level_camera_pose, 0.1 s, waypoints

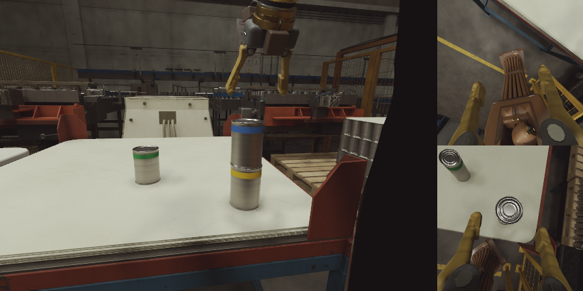R 81 -16 450, -7 85 53, 99 0 13, 100. L -245 -68 141, 0 100 0, 59 0 81, 100. Camera 308, 0 24 97, 100 -1 0
R520496363493585553599500513100 L439483285500600500559500581100

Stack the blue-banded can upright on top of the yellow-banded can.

done
